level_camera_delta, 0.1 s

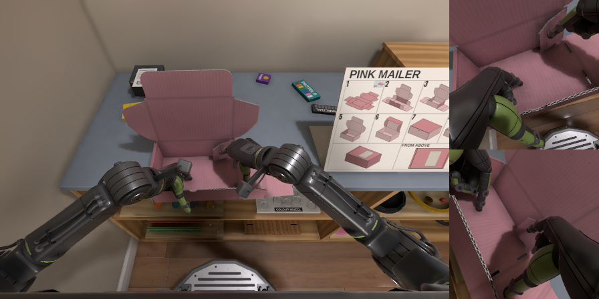R 28 529 325, -13 98 15, -63 -19 75, 73, tips 15 -13 123, 16 107 123, 6 44 74, -10 41 66, -21 39 59. L -101 545 252, 37 91 -16, 10 -21 -97, 68, tips 16 11 123, 15 -100 125, 6 -44 75, -10 -40 66, -21 -39 60. Base. Head 0 54. Camera 571, 0 81 59, 100 0 0

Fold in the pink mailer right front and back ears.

R501500500500499500501t500500500i500500500m500500500r500500500l500500500 L500510495494500500497t500501500i498508501m500500500r500500500l501500500 B500500500 E499500
